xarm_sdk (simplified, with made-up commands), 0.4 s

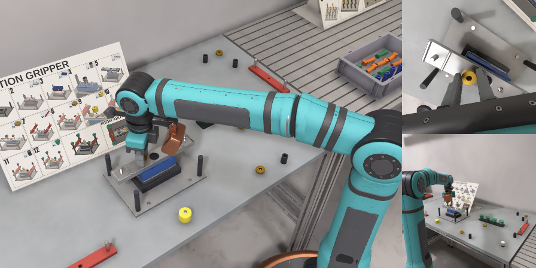R 542 304 109, 0 0 -100, 69 -72 0, 26. Base. Camera -172 696 1031, 54 -45 -72, -60 -80 4
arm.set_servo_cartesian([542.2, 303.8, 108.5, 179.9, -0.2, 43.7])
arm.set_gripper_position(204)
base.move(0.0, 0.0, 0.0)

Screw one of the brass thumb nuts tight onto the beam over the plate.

arm.set_servo_cartesian([542.6, 303.9, 108.2, 180.0, -0.1, 43.2])
arm.set_gripper_position(320)
